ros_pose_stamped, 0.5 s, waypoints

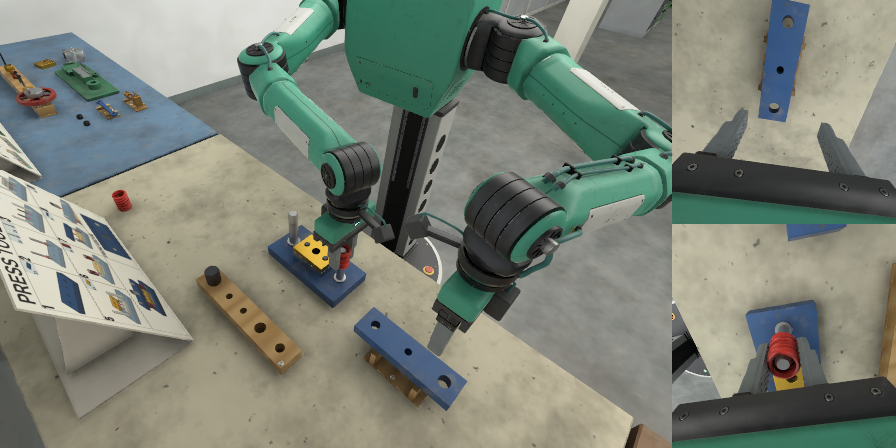R 607 201 92, 0 0 -100, 100 -9 0, 31. L 665 438 179, 1 0 -100, -100 10 -1, 80. Camera 997 453 631, -59 -41 -70, -61 79 6
right_pose: {position: {x: 0.6070, y: 0.2012, z: 0.0923}, orientation: {x: 0.738, y: 0.675, z: -0.002, w: 0.001}}
right_gripper: {position: 0.0305}
left_pose: {position: {x: 0.6652, y: 0.4378, z: 0.1785}, orientation: {x: -0.671, y: 0.741, z: -0.003, w: 0.001}}
left_gripper: {position: 0.0796}

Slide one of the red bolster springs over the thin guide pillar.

right_pose: {position: {x: 0.6071, y: 0.2008, z: 0.0789}, orientation: {x: 0.738, y: 0.675, z: -0.002, w: 0.001}}
right_gripper: {position: 0.0205}
left_pose: {position: {x: 0.6653, y: 0.4377, z: 0.1785}, orientation: {x: -0.671, y: 0.741, z: -0.003, w: 0.001}}
